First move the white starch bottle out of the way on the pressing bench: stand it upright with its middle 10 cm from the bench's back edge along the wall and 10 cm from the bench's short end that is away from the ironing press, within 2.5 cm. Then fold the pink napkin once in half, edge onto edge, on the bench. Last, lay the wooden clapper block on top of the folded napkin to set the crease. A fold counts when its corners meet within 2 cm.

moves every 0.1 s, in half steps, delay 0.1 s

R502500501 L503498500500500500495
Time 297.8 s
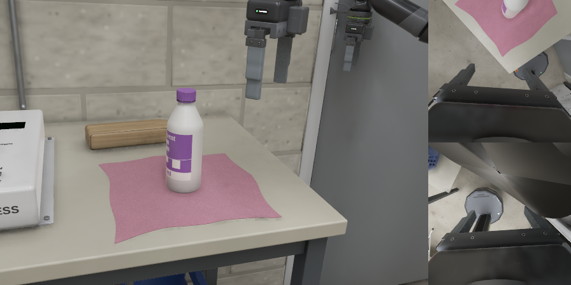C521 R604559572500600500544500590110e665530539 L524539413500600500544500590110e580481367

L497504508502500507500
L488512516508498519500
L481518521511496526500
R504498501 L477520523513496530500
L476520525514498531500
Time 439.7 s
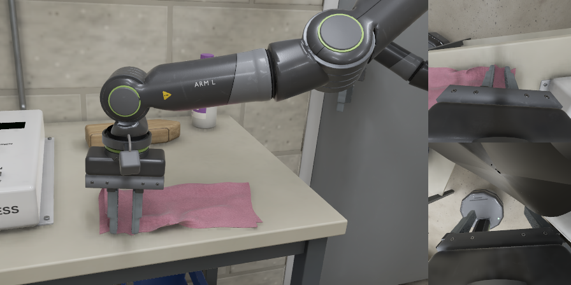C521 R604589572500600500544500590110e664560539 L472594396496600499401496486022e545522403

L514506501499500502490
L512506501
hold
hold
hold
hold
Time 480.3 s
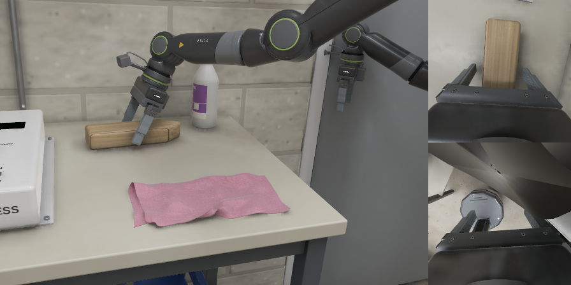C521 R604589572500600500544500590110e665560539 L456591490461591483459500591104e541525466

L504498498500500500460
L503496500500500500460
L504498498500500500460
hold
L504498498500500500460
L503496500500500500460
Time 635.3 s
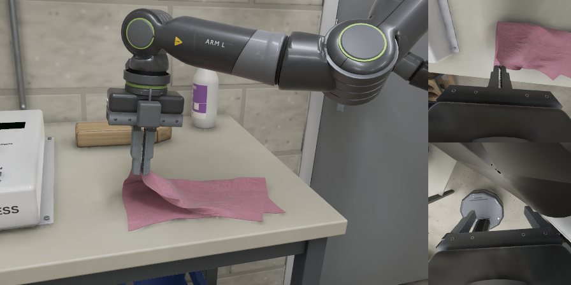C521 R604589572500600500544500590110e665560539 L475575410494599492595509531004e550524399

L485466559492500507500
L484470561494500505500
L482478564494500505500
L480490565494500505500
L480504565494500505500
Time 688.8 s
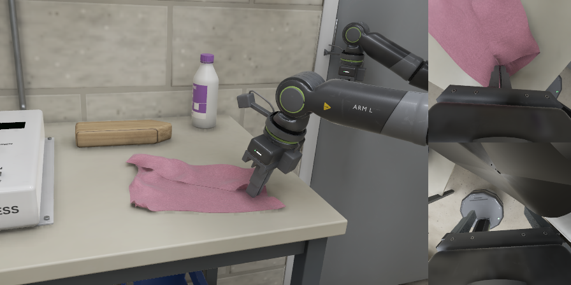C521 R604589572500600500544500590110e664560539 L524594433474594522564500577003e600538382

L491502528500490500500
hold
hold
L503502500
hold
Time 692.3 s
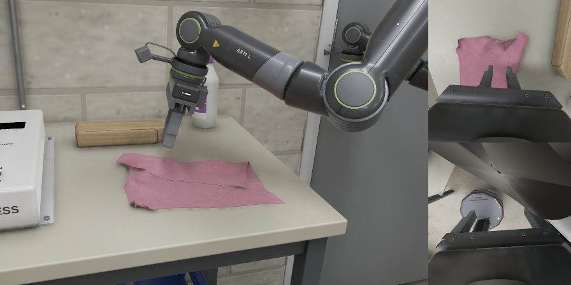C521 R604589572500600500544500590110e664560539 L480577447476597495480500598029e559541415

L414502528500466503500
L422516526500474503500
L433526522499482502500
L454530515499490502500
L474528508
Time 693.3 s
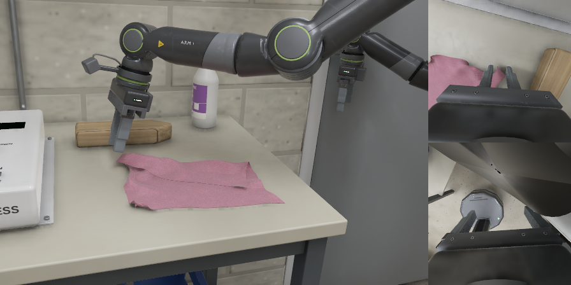C521 R604589572500600500544500590110e665560539 L456585455477597489455500589029e538528440

L503522500
L502526501
L502524501
L504522501
L504520501
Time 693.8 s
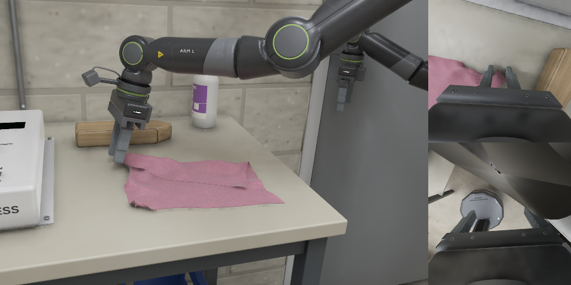C521 R604589572500600500544500590110e665560539 L455591455477597489455500589029e538527441

hold
L504500501
hold
L503498500500500500478
hold
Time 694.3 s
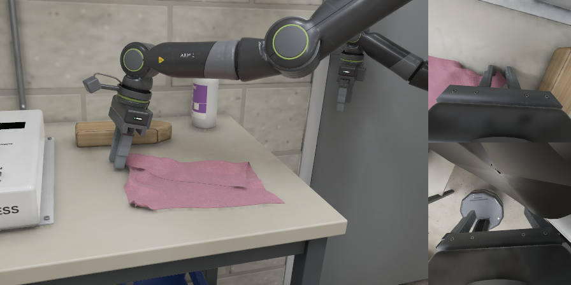C521 R604589572500600500544500590110e665560539 L456594455477597489455500589029e538527442

hold
hold
hold
hold
L504498501500500500497
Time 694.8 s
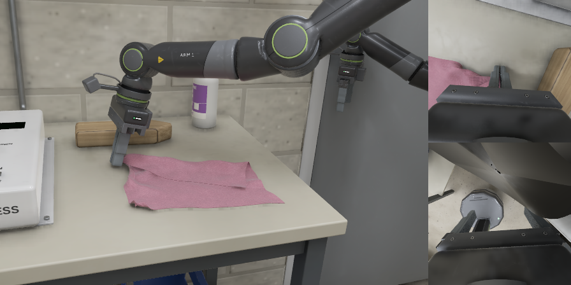C521 R604589572500600500544500590110e665560539 L455594455477597489455500589003e538527442

hold
L504496501500500500504
hold
hold
hold
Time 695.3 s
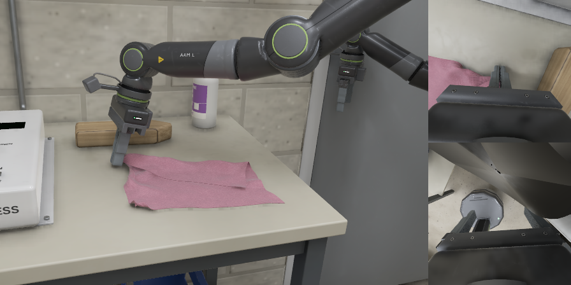C521 R604589572500600500544500590110e665560539 L455594455477597489455500589002e538527442

L503498500
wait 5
L504496501
hold
hold
L505482496500496500500
L507468490500492500500
L509462484499490502500
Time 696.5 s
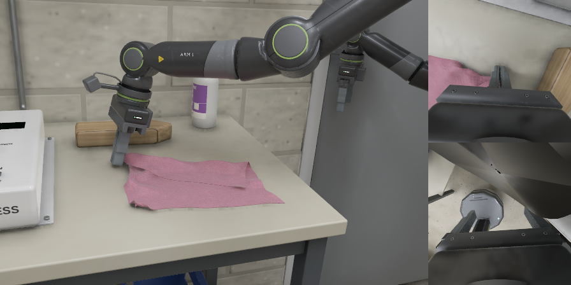C521 R604589572500600500544500590110e665560539 L456592455478597488454500589002e538527442

L511464478499488502500
L511468468500484500500
L513474462500482500500
L513480462500484500500
L511484468500486500500
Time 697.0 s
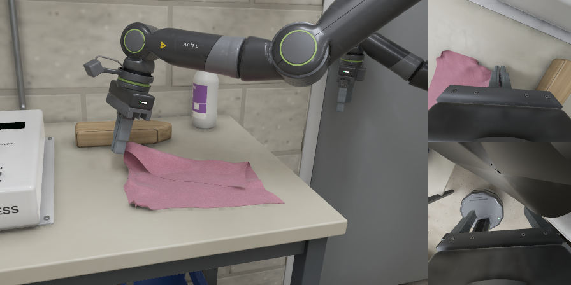C521 R604589572500600500544500590110e665560539 L458584448479597485443500582002e540529434

L506490482
L505496494
hold
hold
hold
L502490484499496504500
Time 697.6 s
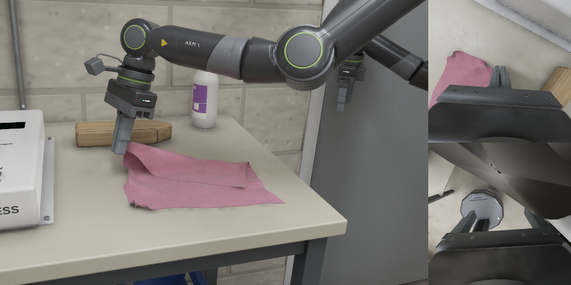C521 R604589572500600500544500590110e665560539 L459582443480597484438500578002e541530431

L501482466497490510500
L503480457496488512500
L505484454497488510500
L506488452497486508500
L509492452498486506500
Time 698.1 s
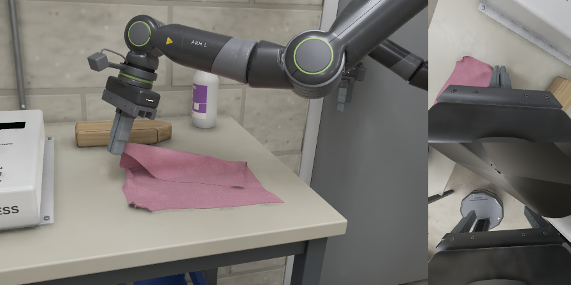C521 R604589572500600500544500590110e665560539 L459579434474594480432497573002e544531424

L513496452499486504500
L516500452499486502500
L516502459500488500500
L511502468500490500500
L509500482
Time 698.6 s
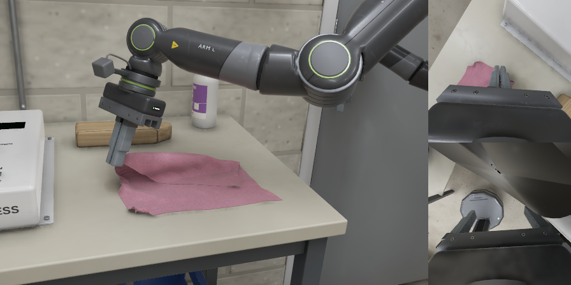C521 R604589572500600500544500590110e665560539 L462579421474593476423495564002e547531415

hold
hold
hold
hold
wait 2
L512500484502494501500
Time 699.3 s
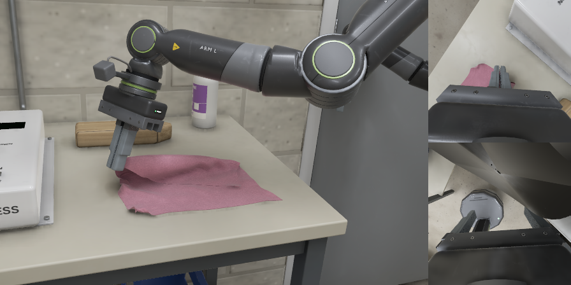C521 R604589572500600500544500590110e665560539 L463579419475593475422496562002e548531413

L521504469503490500500
L525508461504488498500
L526510462504488498500
L526516469504490498500
L524520478505492496500
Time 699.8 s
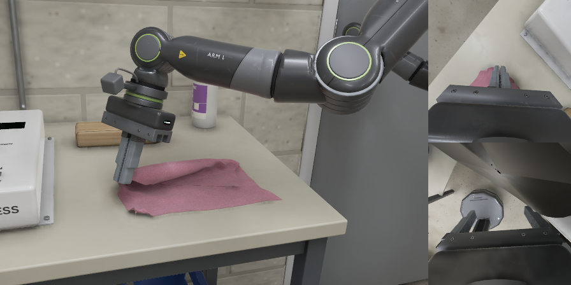C521 R604589572500600500544500590110e665560539 L468582410478595475416495554002e551531407

L521524486505494496500
L517522490504494498500
L512512497
hold
hold
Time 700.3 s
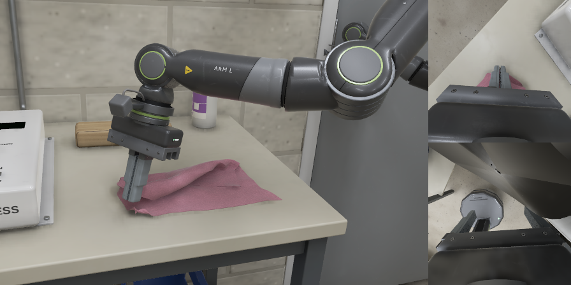C521 R604589572500600500544500590110e665560539 L472587407481596478413495550002e554531404

hold
L503498500
L501500498
L501506498
L498510499
L498510499
L500506497500500500524
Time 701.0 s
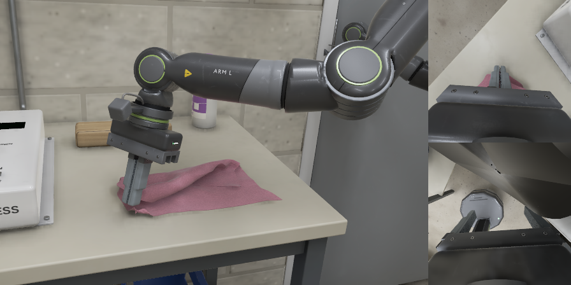C521 R604589572500600500544500590110e665560539 L472589407482596478413495550002e554532404

hold
hold
hold
hold
hold
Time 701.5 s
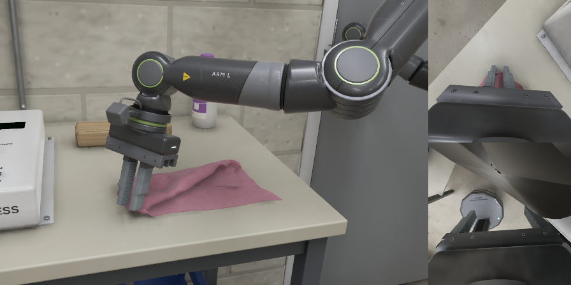C521 R604589572500600500544500590110e665560539 L471590406482596478413495550023e554532405

hold
hold
L502474501
L503450502500502500518
L509440504498512499500
L516444509498522499500
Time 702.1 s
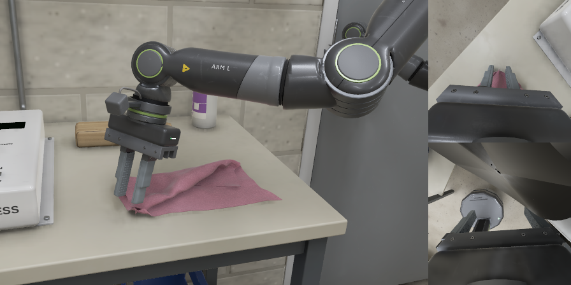C521 R604589572500600500544500590110e665560539 L471585407482596478414495550026e553530403

L521458516500528497500
L524474518501532496500
L525486519499536494500
L524490518498536496500
L525494519501534496500
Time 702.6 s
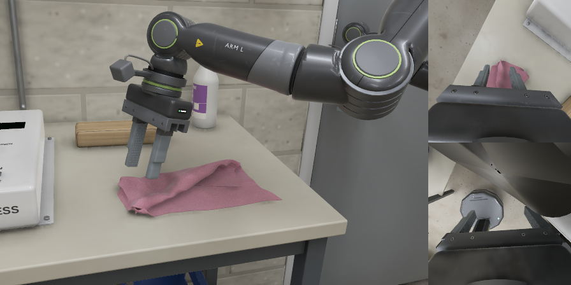C521 R604589572500600500544500590110e665560539 L476575410479596483431498572044e557529396

L525496519501534496500
L525496519499534494500
L525496519499536494500
L525496519500536497500
L525496519500534497500
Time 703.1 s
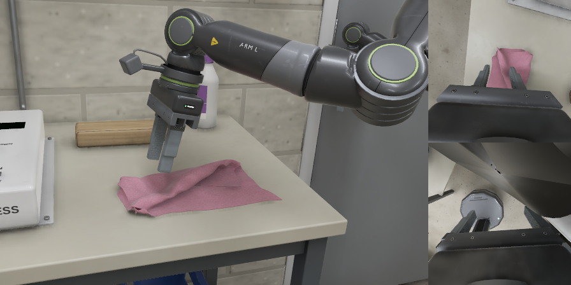C521 R604589572500600500544500590110e665560539 L483574416479597489459501591044e561529392

L527496521501534496500
L527496521499534494500
L525496519499534494500
L525496519501534496500
L528496519500534497500
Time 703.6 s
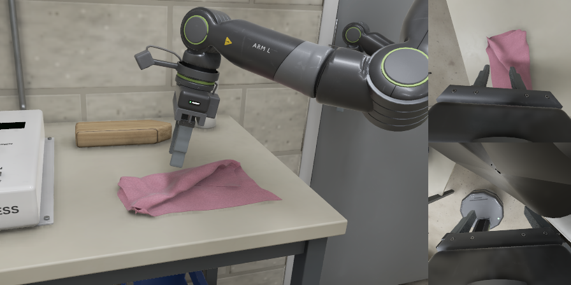C521 R604589572500600500544500590110e665560539 L489574421480598496491502600044e565530390

L528496519500536497500
L528496519499536494500
L527496518499534494500
L525496519501534496500
L527496521500534497500
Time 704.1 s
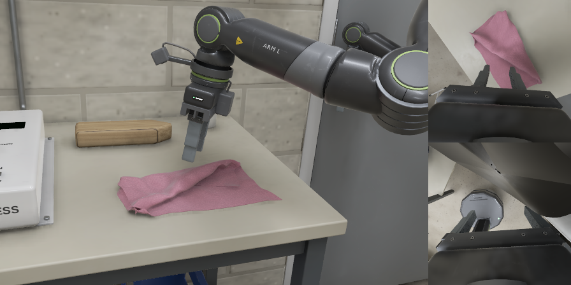C521 R604589572500600500544500590110e664560539 L496573426484599502525502597044e568531389

L530498520498534496500
L533500523499536494500
L536504525499534494500
L542508527499532494500
L551518531499526494500
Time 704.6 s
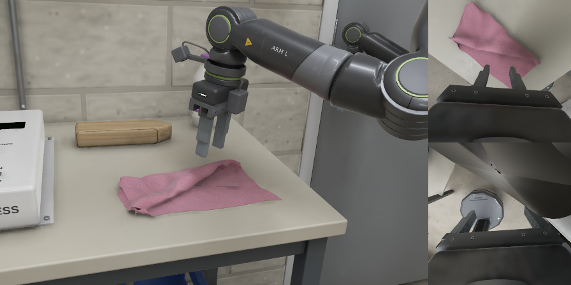C521 R604589572500600500544500590110e664560539 L504574432490599506555501583044e570533390

L556528532496518495500
L547530528496508495500
L533522520
L518512509
hold
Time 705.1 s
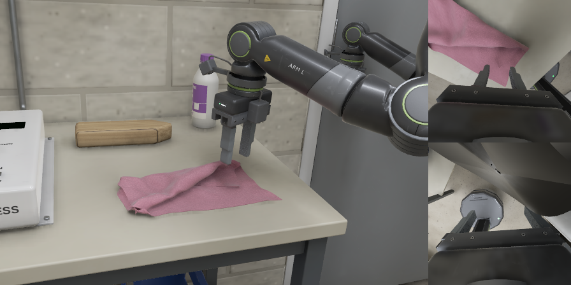C521 R604589572500600500544500590110e664560539 L516581440495600505567500574044e578542396

L503498500
hold
L502500501
L501518498500506500500
L501536498500514500500
L501542498500514500500
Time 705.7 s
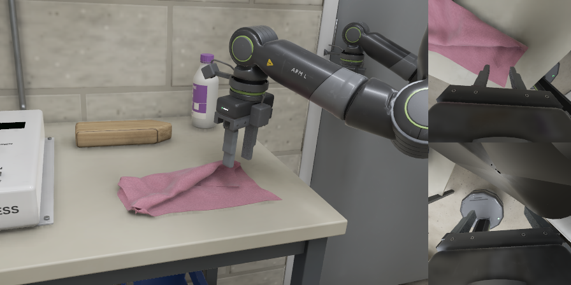C521 R604589572500600500544500590110e664560539 L517583440495600505568500573044e579543397

L501540498499510502500
L501534498499506502500
L503528500
L503514500
hold
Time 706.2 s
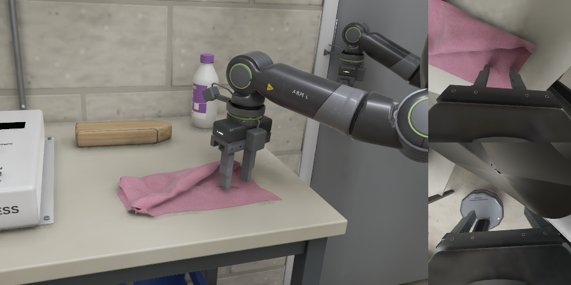C521 R604589572500600500544500590110e664560539 L516594439495600505574500567044e582546401

L502498501
L502498501500500500462
hold
hold
hold
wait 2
